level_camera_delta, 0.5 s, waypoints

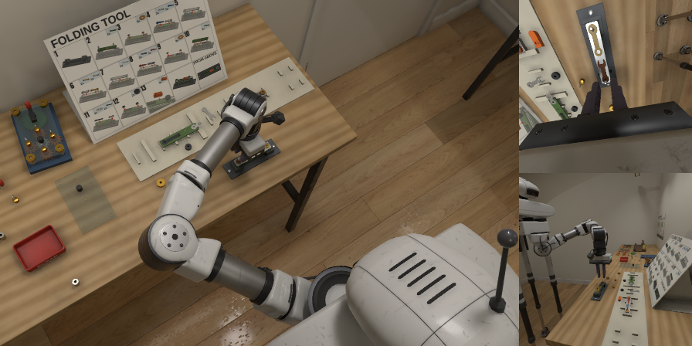R 74 1215 633, 0 100 0, 56 1 -83, 19. Base. Camera 2143, 9 90 43, 100 -10 0

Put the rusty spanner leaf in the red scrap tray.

R497534500499501500500 B500500500
